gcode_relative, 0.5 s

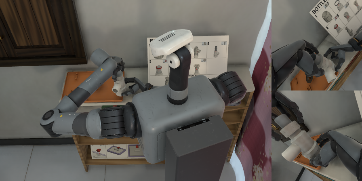R 547 73 61, 19 93 -30, 98 -19 1, 51, tips 17 12 124, 27 80 125, 6 79 125, -14 42 57. L 552 90 180, -3 -1 -100, -78 63 2, 60, tips 17 -9 124, 27 -85 125, 6 -85 125, -13 -40 67. Base. Camera -551 308 1325, 63 -18 -75, -33 -94 -6

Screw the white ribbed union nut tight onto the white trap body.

T1 G91 G1 X0.0 Y0.0 Z0.0 A0.0 B0.0 C0.0 S35.7
T2 G91 G1 X0.2 Y0.1 Z0.0 A1.3 B-0.1 C58.8 S38.4
T2 M100 (thumb) -0.1 -12.0 0.0
T2 M100 (index) -1.4 11.6 0.0
T2 M100 (middle) 0.0 10.5 0.0
